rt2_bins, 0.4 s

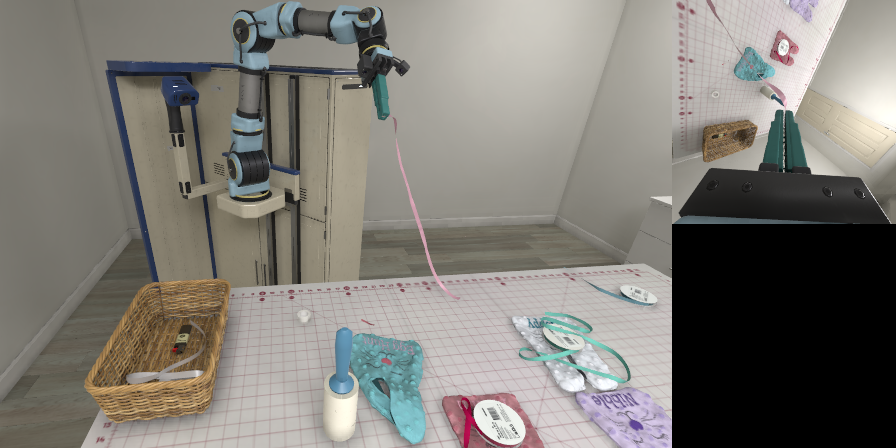R 700 -213 1389, 50 -51 -69, 66 -29 70, 2. Camera 1071 -896 1482, -52 74 -42, 81 59 3

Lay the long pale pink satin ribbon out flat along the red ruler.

0 93 98 101 139 132 122 245
